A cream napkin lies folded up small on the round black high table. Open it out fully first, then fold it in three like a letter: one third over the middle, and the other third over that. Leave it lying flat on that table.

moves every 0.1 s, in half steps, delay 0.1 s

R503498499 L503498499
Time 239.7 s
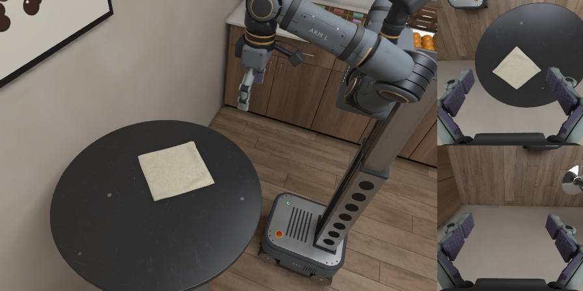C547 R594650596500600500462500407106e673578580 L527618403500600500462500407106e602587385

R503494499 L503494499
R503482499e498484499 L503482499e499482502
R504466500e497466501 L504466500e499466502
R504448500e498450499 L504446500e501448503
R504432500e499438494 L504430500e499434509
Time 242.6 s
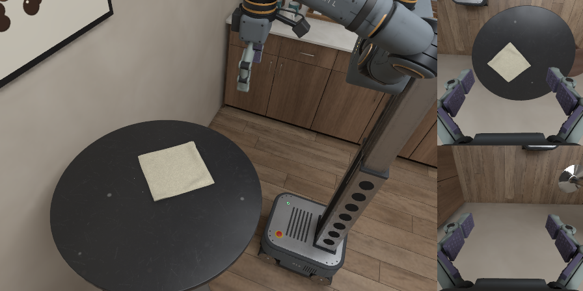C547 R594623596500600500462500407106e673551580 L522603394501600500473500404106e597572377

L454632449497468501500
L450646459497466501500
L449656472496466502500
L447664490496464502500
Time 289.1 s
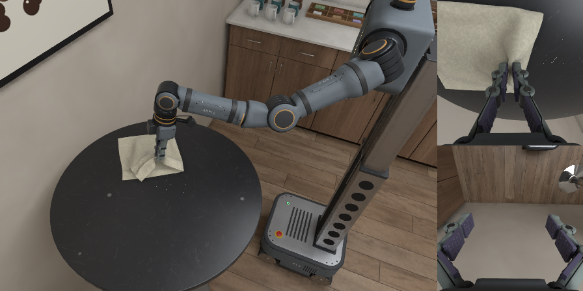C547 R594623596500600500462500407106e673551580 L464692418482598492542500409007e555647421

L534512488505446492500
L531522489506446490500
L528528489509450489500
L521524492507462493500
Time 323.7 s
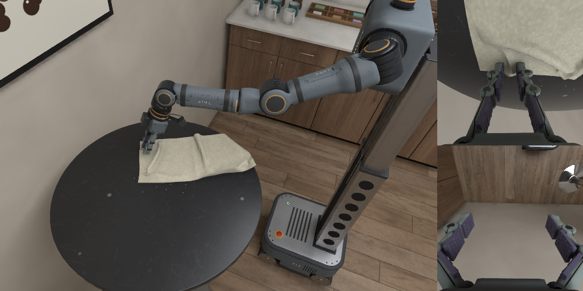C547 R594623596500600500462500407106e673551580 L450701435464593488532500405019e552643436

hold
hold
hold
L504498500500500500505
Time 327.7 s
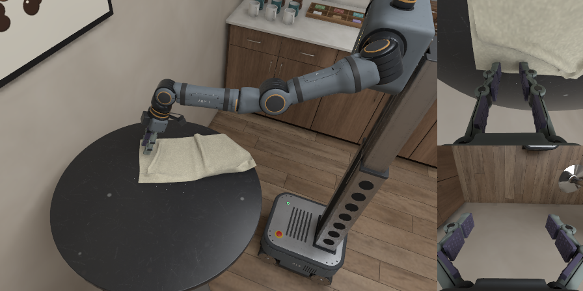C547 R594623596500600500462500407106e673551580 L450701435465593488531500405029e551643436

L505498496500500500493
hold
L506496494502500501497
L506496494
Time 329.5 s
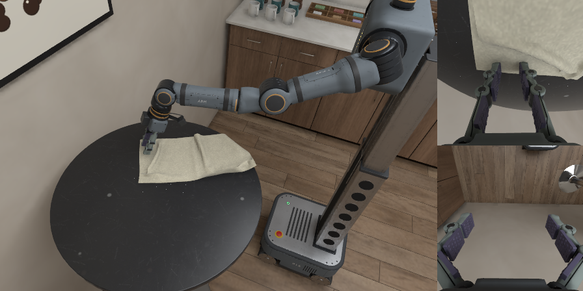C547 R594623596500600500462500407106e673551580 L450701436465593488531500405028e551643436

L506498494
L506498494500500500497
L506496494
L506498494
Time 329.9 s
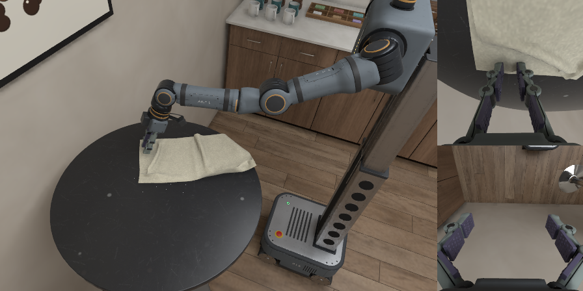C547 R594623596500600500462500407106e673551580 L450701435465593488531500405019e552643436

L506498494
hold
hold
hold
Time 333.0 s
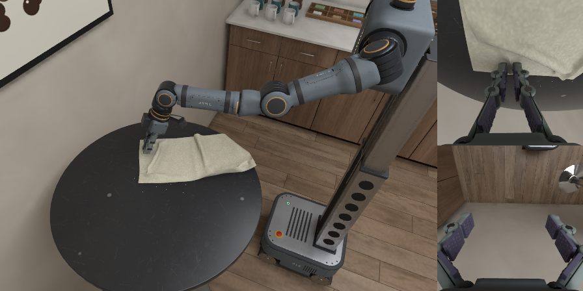C547 R594623596500600500462500407106e673551580 L450701434464593488531500405009e552645435

L506498499500500500500
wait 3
L503496499
L503496499500500500497
L504496498
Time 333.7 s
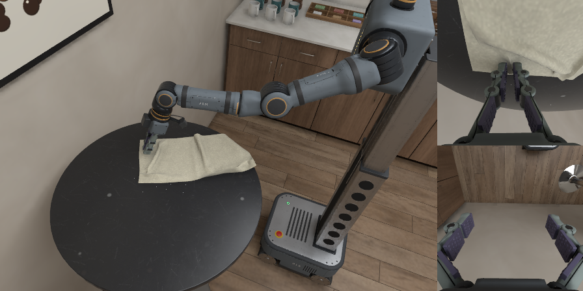C547 R594623596500600500462500407106e673551580 L450701433464593488531500405009e552645435

L505498496500500500495
L506498494
hold
hold
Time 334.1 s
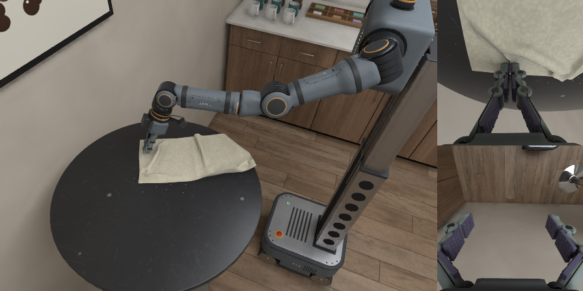C547 R594623596500600500462500407106e673551580 L451701433465593488531500405002e552645434

hold
hold
L508482495
L508464491
L510448488
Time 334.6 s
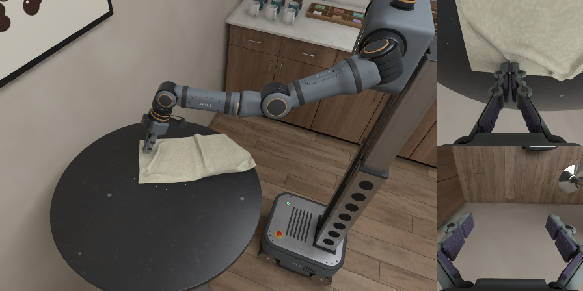C547 R594623596500600500462500407106e673551580 L451701433465593488531500405002e553645434

L510444488
L509456489
hold
hold
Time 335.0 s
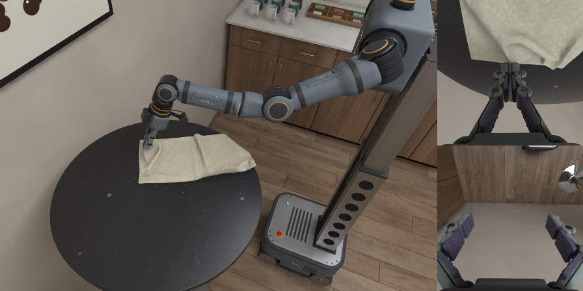C547 R594623596500600500462500407106e673551580 L452693431464593488531500405002e553646431

hold
hold
hold
L505470492501502503500
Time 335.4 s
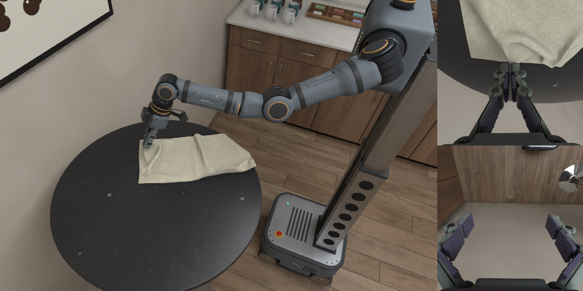C547 R594623596500600500462500407106e673551580 L452693431465593488531500405002e553646431

L506440480501504506500
L508414458502506508500
L509402434501508510500
L511406409502508511500
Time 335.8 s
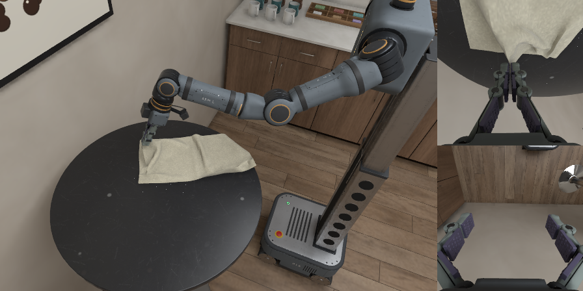C547 R594623596500600500462500407106e673551580 L452683426461592489529501404002e554647426

L512414389502510511500
L513432373504510509500
L513446361504510509500
L515468355504510509500
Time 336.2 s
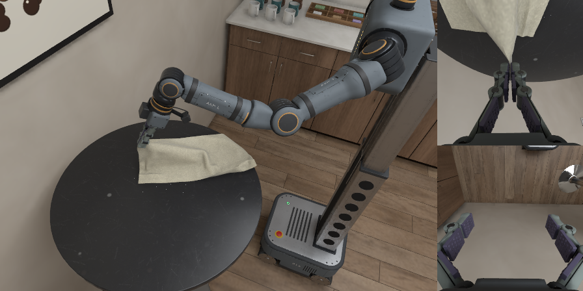C547 R594623596500600500462500407106e673551580 L453673412456590492525504403002e556646416

L516482353505510510500
L516502353505510510500
L516518356504510509500
L516538360502508511500
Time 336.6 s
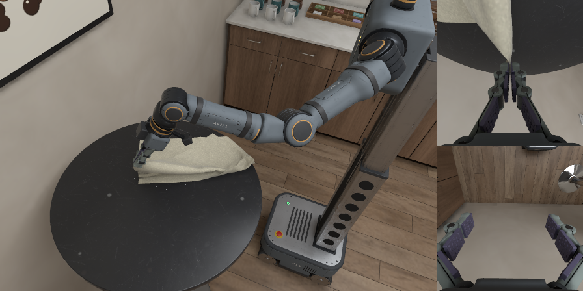C547 R594623596500600500462500407106e673551580 L455671390452588497519507402002e560642402

L514552367500506512500
L514570378497504512500
L512582392492502512500
L513592413491502513500
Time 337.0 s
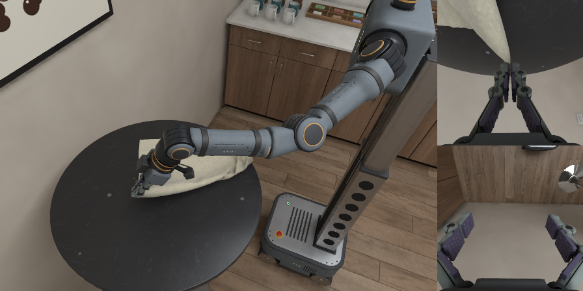C547 R594623596500600500462500407106e673551580 L456679370447585499515509402002e564638394

L513596432492500516500
L511596450494500517500
L509590463495500518500
L508566479496500514500
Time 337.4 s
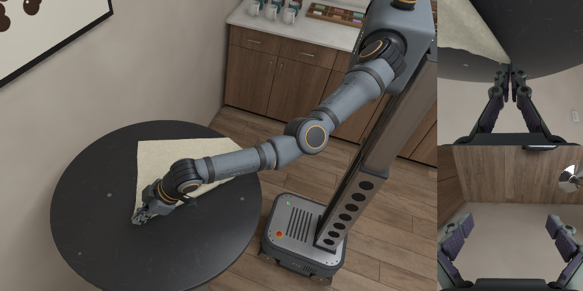C547 R594623596500600500462500407106e673551580 L458695358440580497514507401002e566640393

hold
hold
L503504502
hold
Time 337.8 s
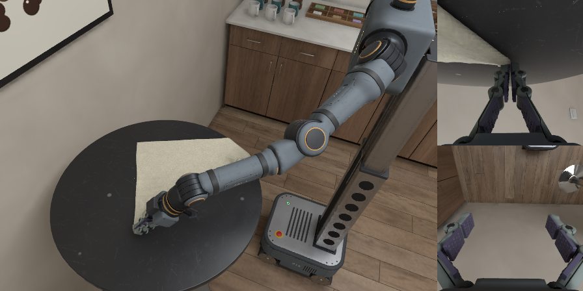C547 R594623596500600500462500407106e673551580 L458700357437578496514506401002e567642393

hold
hold
hold
L508492491502500501504
L511490479502500501515
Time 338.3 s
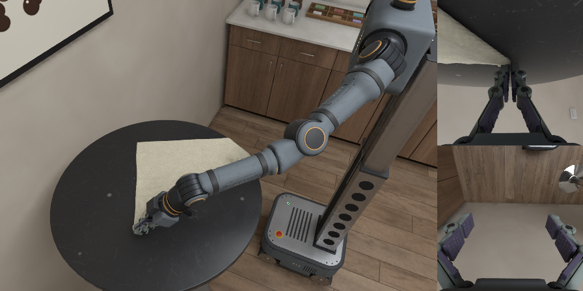C547 R594623596500600500462500407106e673551580 L458701357437578496514506401002e567642393

L514486474
L512486477500500500520
L512476484
L514462490500500500512
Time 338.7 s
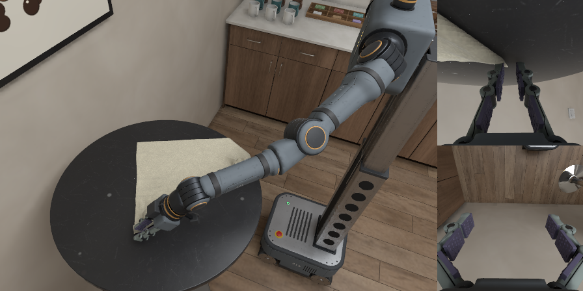C547 R594623596500600500462500407106e673551580 L459699353437577496514507401027e566640392

L518442502499500497500
L519428522499500494508
L521438556501500487500
L520456591501500479506
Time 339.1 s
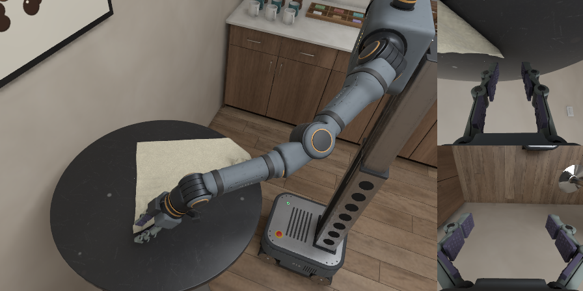C547 R594623596500600500462500407106e673551580 L461692354438578496514506401041e572640386

L517476615503500473500
L513488627502500471505
L510494632502500468500
L510496632502500468505
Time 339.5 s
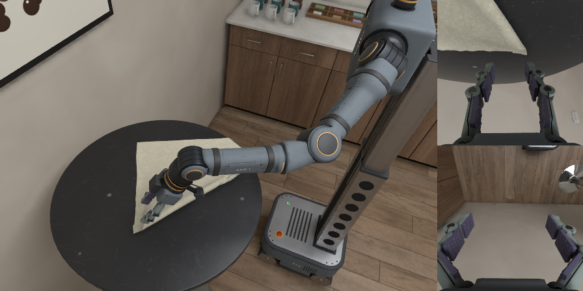C547 R594623596500600500462500407106e673551580 L463688367447585497515505401050e572642387

L510494632502500468500
L512494633502500468505
L512494633501502469500
L511494635502502468505
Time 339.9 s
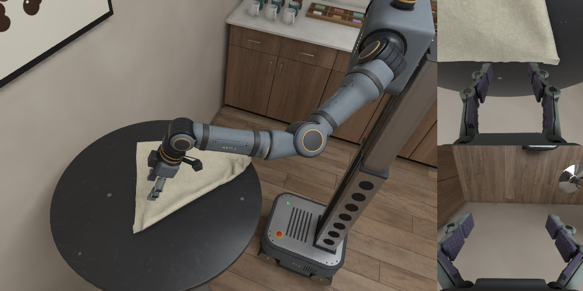C547 R594623596500600500462500407106e673551580 L464688386461592497515503401060e566646397

L511496635500502467500
L510496630501502469500
L508496598498502477500
L507494559
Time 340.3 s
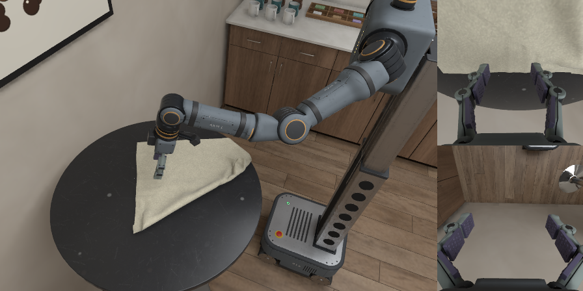C547 R594623596500600500462500407106e673551580 L465688408479598498515501401065e557646414

L505494525500500493500
hold
hold
hold
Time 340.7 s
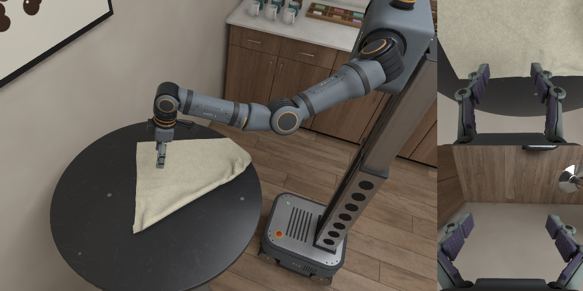C547 R594623596500600500462500407106e673551580 L465688413483599497515500401065e555645417

hold
hold
L503498502
L503514514501500498500
